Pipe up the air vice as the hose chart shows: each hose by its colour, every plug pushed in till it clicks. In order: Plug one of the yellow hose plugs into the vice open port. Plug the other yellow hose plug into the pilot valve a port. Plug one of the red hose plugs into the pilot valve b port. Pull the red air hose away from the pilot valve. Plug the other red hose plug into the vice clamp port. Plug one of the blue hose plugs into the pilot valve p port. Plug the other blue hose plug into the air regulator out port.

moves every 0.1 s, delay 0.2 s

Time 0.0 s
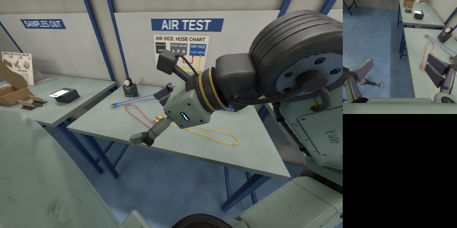C539 R486545303426560532532489594120e594573276 E537539

hold
B500502500
B499506501
B498511502
B498516502
B498522503
B497527504
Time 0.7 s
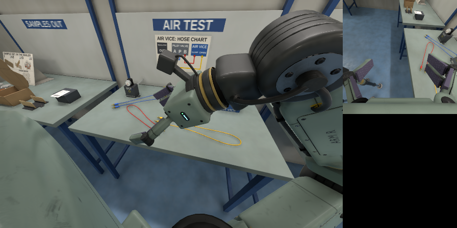C539 R486545303426560532532489594120e594573276 E537539

B496531504
B495535505
B495537505
B495540506
B495541506
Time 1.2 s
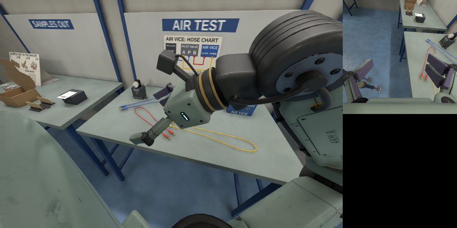C539 R486545303426560532532489594120e596573275 E537539

B494543506
B494543506
B495542506
B495539505
B495537505
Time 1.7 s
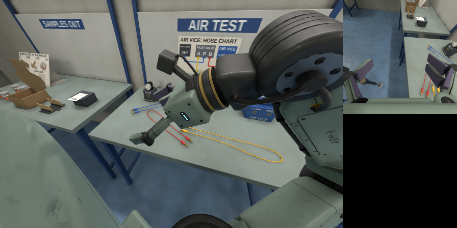C539 R486545303426560532532489594120e596573274 E537539

B495534505
B496532505
B497527504
B497522503
B498517502
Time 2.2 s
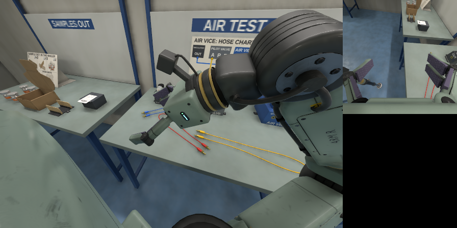C539 R486545303426560532532489594120e595573275 E537539

B499512502
B499506501
hold
hold
hold
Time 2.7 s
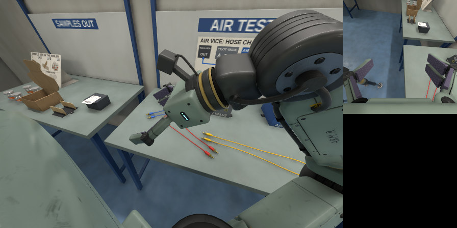C539 R486545303426560532532489594120e594573276 E537539

hold
hold
hold
E491500
E467501
E437502
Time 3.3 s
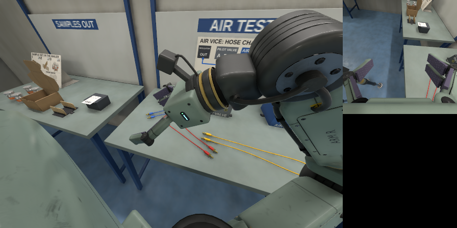C539 R486545303426560532532489594120e594573276 E537539

E414503
E413503
E433502
hold
hold
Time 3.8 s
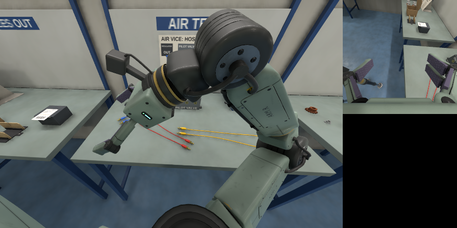C540 R461545294420560504497489599120e572573306 E516540

hold
hold
hold
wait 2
Re507496493
Re517489481
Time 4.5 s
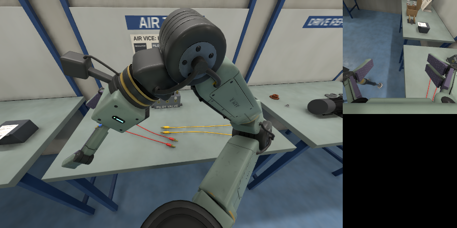C540 R456545290420560497488489599120e565572312 E511540

Re523485473
Re522482470
Re521481468
Re516485473
hold
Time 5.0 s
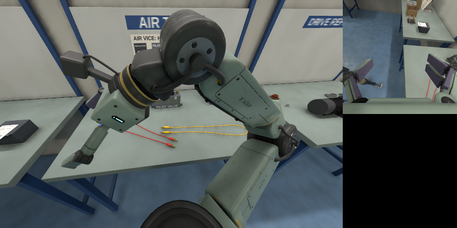C540 R456545290420560497488489599120e575564298 E511540

hold
R500500501500500500460
R503503505500500500460
R507506510500500500460
R513511520501501499460
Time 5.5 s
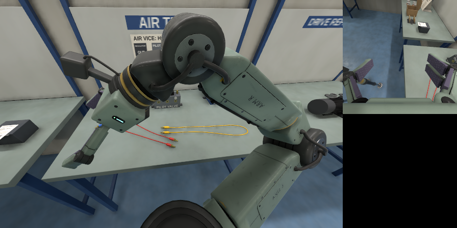C540 R456545291420560497488489599117e577563295 E511540

R519517530502502497460
R522521536502502496460
R524523541503502495460e507521493
R525525543503503494460
R526526544503503494460
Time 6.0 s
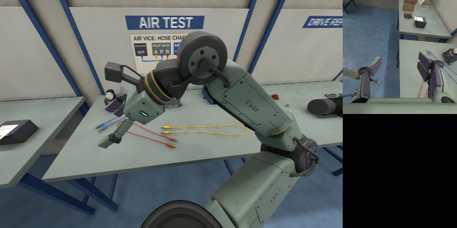C540 R466554307423563501490486599074e580575293 E511540

R525526542503503494465
R525526541503503494500
R525528542503503494500
R525528541503503494500
R524528540503504494500
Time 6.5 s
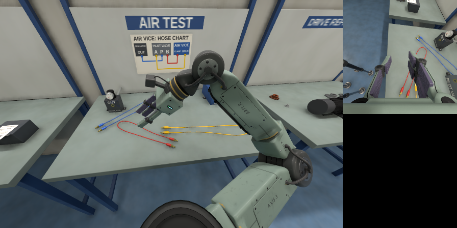C540 R479567328429570507493483598033e582585291 E511540

R524529540504504494500
R523531539504503494500
R523533539503503494500
R521534538503503494500
R520535536503503494500
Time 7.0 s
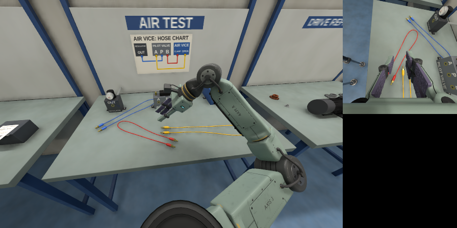C540 R493586351437576514496478598030e582593290 E511540

R517536531502503495500
R512533524502502496500
R507526515502502497500
R503517506
R501508502
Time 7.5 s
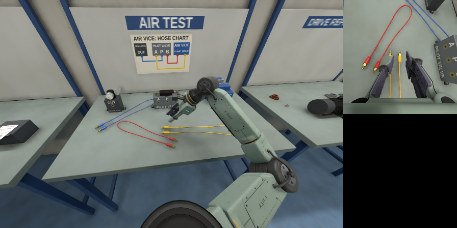C540 R501603366444580519498476597030e580599290 E511540

R500503500
hold
hold
R499503501
R498509501
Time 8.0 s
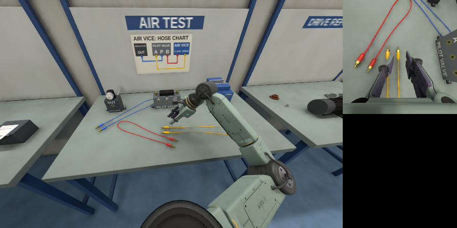C540 R501606366444581520498475597030e580600289 E511540

R495518502500499500500
R493524503
R491527503500499500500
R491524503
R493518503
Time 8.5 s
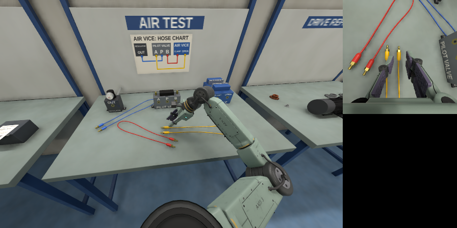C540 R498616367444581519497475597030e579606289 E511540

R495513502
R496508502
R497506501
hold
hold
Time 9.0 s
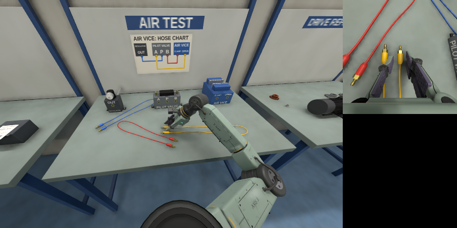C540 R495622369444581519497475597030e578609289 E511540

R500501500500500500470
hold
hold
hold
hold
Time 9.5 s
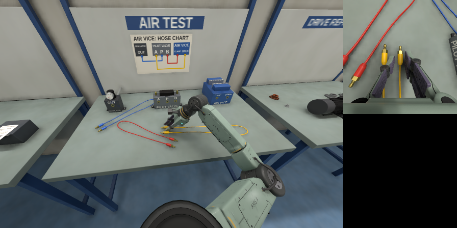C540 R495623369444581519497475597014e578609289 E511540

hold
hold
hold
R500499500
R500494501
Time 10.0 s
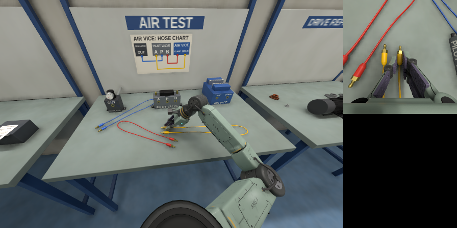C540 R495623369444581519497475597012e578609289 E511540

R501489501500501500500
R503484502500505500500
R506480503500510500500
R508478504500513500500
R508480504500512500500
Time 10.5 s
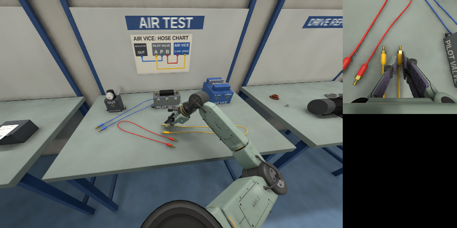C540 R497616369446581523504475597012e579605290 E511540

R507485504500509500500
R505491503500506500500
R502496501
hold
hold
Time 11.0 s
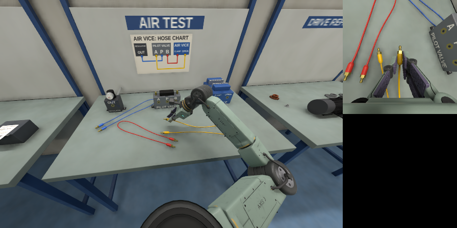C540 R500609371450581531519475595012e581600289 E511540

hold
R505496502
R512491504500501500500
R523486507500505500500
R534484510500510500500
R543485512500514500500
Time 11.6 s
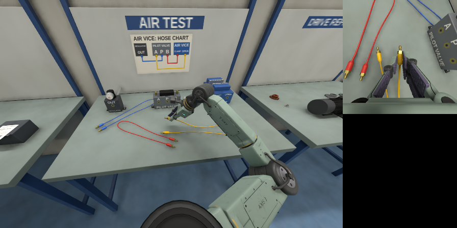C540 R503606372450581532520475595013e582598288 E511540

R549487513500516500500
R553489513500518500500
R553492513500518499500
R555494515500519499500e506493488
R553496515500518499500e504496491
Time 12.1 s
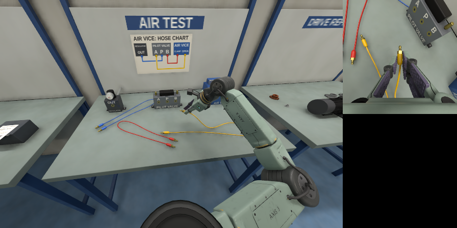C540 R532599379463581545549475584013e586593279 E511540

R554497516500518499500
R554498516500518499500
R554500517500519499500
R552501517500519499500
R551502519500518499500
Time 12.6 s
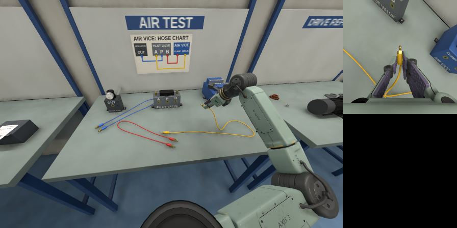C540 R561597388480581555574476563013e588590276 E511540

R551504520501518499500
R551506522501518499500
R549508523500518499500
R547511526500519499500
R543514528500518499500
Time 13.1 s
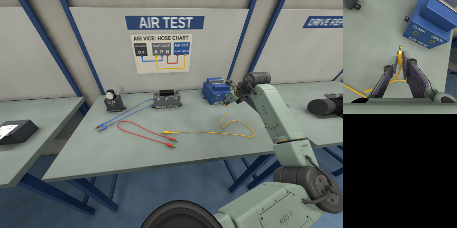C540 R589600399499582558590476535013e587585280 E511540

R534517530501515499500
R524517530501512499500
R513515525500507499500
R504510518500503499500
hold
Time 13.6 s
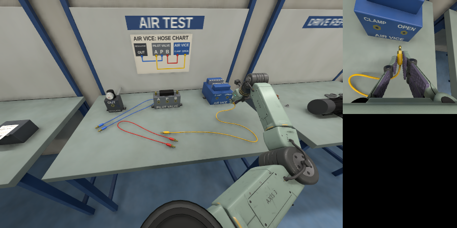C540 R606608413513582555596476513013e580582294 E511540

R498501503
hold
hold
hold
hold
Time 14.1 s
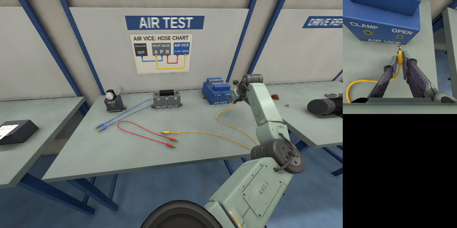C540 R605609416515582556596475512013e579582296 E511540

R499500504
R498500509
R498499513
R498499514
R498499512
R498500510
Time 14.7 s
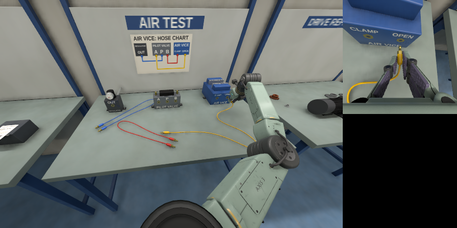C540 R605609421514582555596475512013e575581301 E511540

R499500509
R499499509
R498499510501499500500
R498499511
R498500511
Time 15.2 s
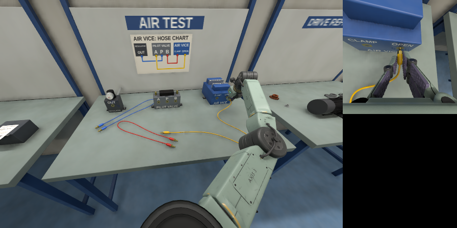C540 R604609425514582555596475512012e570579307 E511540

R497500513
hold
hold
R497500506
R498500502
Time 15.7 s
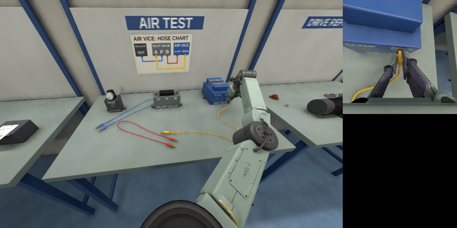C540 R604609427514583554596476512012e568577310 E511540

R498499499
R498499497
R498499497
hold
hold
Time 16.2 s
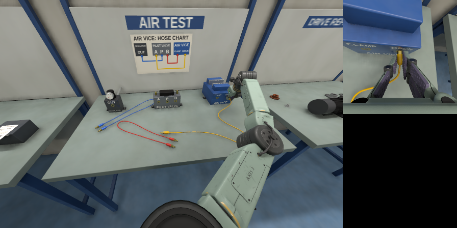C540 R604609426515581556596475512013e571579306 E511540

R499499498499500500517
hold
R500499498
hold
hold
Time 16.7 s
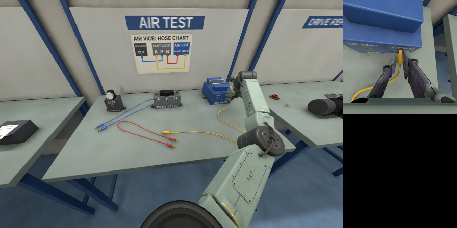C540 R604609425515582556596475512028e571579306 E511540

hold
R499497499
R498492497
R495484491500499500500
R489476484500497500500
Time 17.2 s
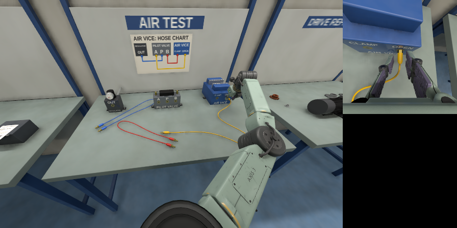C540 R604607424515582556596475512030e572579306 E511540

R480474478500494501500e516501479
R470479472500488501500e519506475
R463486469500483500500
R460491469500481500500
R458496469499481501500
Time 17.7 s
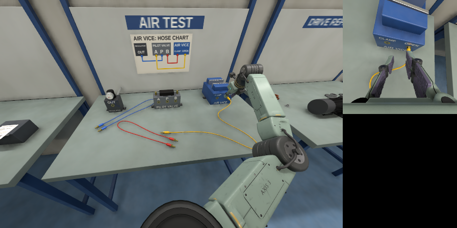C540 R591596412506581558593474527030e581580293 E511540

R457498470499481501500
R457500471499481501500
R457501472499481501500
R457502472499480501500
R456503472499480501500
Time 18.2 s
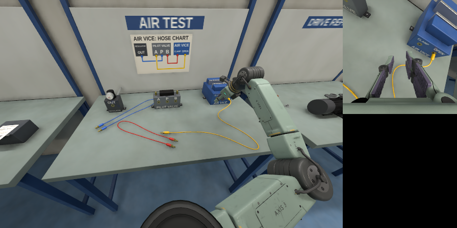C540 R569595396486581557578474557030e586586281 E511540

R457503474499481501500
R456504474499481501500
R456505474499481501500
R456506474500481501500
R455507474500480501500
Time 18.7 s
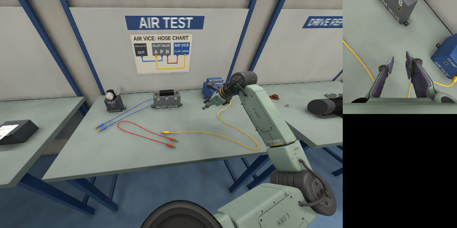C540 R546597382468582548554475580030e587592277 E511540

R455508474499480501500e496515505
R456509475499480501500
R456510476499481501500
R457511476499481501500
R456513476500481501500
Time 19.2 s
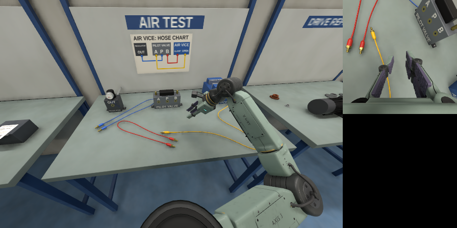C540 R522601368453581533523475594030e586598279 E511540

R458516477500483500500
R464518481499486500500
R473518486499491501500
R485516493500496501500
R494510497500498500500
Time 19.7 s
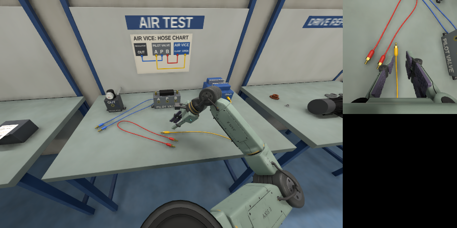C540 R502609357445581519497476597030e582605283 E511540

hold
R500501500
hold
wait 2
R498504501
R496509502500501500500
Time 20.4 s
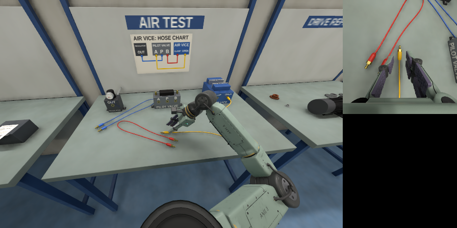C540 R500612357445581518495476597030e582606283 E511540

R493515504
R492518505
R493517504
R495513502
R497509502
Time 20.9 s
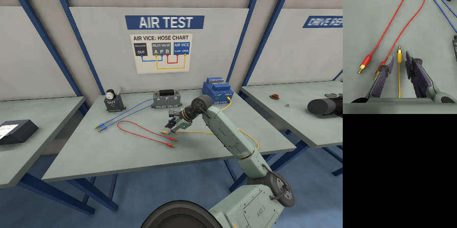C540 R497620358445581518496476597030e580610283 E511540

R498506502
hold
R499501500
R499501500500501500470
hold
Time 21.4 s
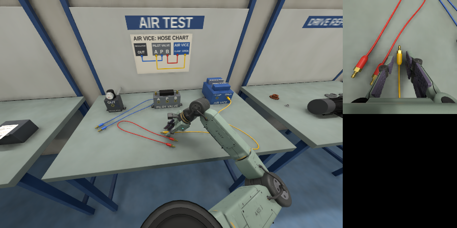C540 R496622359445581518496476597030e580612284 E511540

hold
hold
hold
hold
hold
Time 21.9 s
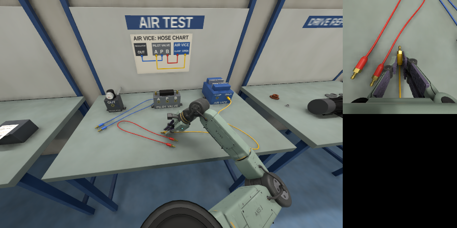C540 R496622359445581519497476597013e580612283 E511540

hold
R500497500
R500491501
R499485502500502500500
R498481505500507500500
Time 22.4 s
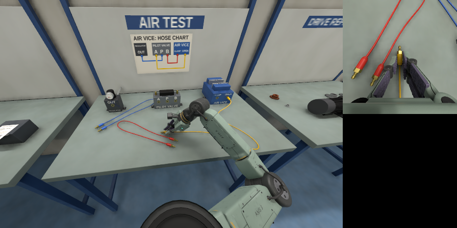C540 R496621359445581519497475597013e580611284 E511540

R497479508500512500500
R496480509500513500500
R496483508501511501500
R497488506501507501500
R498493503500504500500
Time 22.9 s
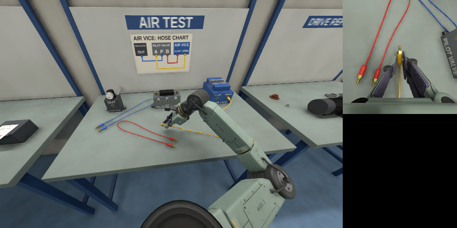C540 R494610363449581530516475595014e580603288 E511540

R500497501
hold
hold
hold
R499496503500502500500e498499504
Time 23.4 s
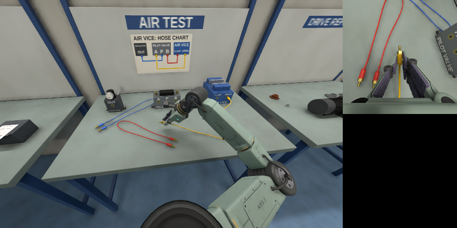C540 R494609364450581531518475595013e580601289 E511540

R497492505500504500500e497496507
R496490508500509500500
R495490510500513500500
R493490513500516500500
R493491515500518500500
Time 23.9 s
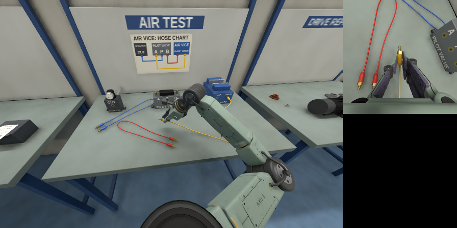C540 R492604368456581538533476591012e579598292 E511540

R492493516500519500500
R492495517501519500500
R492497518501519499500
R492498518500519500500
R492500518500519500500
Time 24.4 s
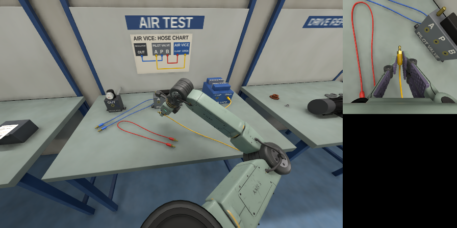C540 R488601377472582551562475574012e575588300 E511540

R491502518500519500500
R492503518500519500500
R492504517500519499500
R493505517500519499500e477493522
R492506518500519500500
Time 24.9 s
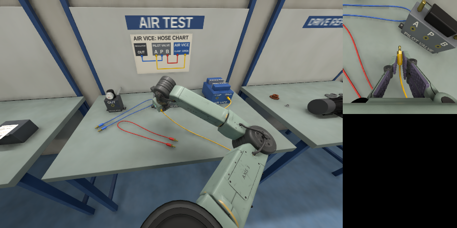C540 R483603387492582557584476548012e566581311 E511540

R493507518501519500500
R494507517501519499500
R495507516500517500500
R495508514500515500500
R497507512500510500500
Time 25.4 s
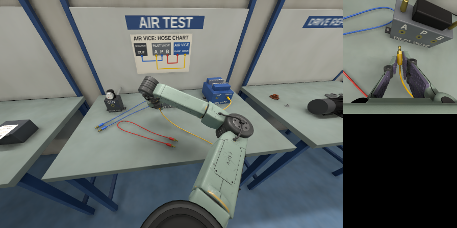C540 R480606395510582556595476519012e553578322 E511540

R498506510500505500500
R499503506500502500500
hold
hold
hold
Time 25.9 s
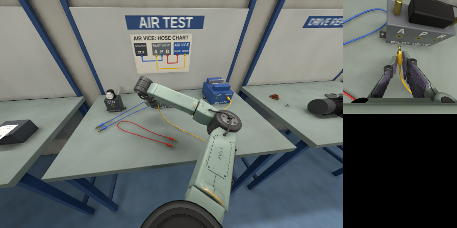C540 R479609400516582555596475509012e548578325 E511540

R499500504
R498500509
R498500513
R498500515500499500500
R499500513
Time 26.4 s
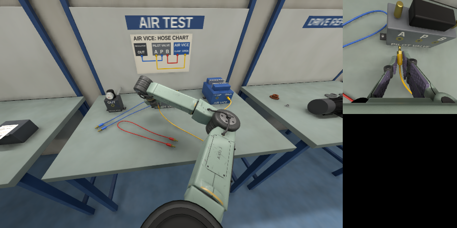C540 R478609404516582555596475510012e546577326 E511540

R499500510
R498500509
R498500509
R498499509
R498499510
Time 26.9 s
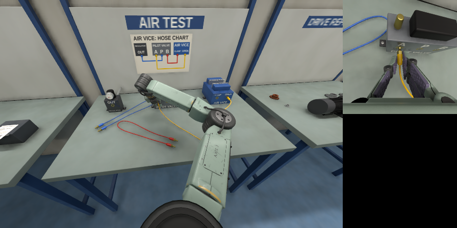C540 R478609409516583554596475510012e543577328 E511540

R498499511
R498500512
hold
hold
R499500505
